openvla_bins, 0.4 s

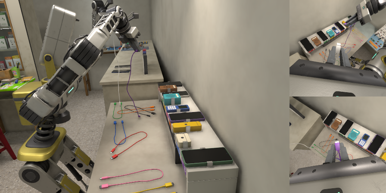R -38 -241 1061, 44 56 70, 75 21 -63, 15. L -169 -392 1222, 56 78 -29, -73 30 -61, 15. Base. Camera 610, -6 -93 -37

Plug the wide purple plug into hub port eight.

126 96 95 140 174 134 0 128 128 128 128 128 128 0 128 128 128
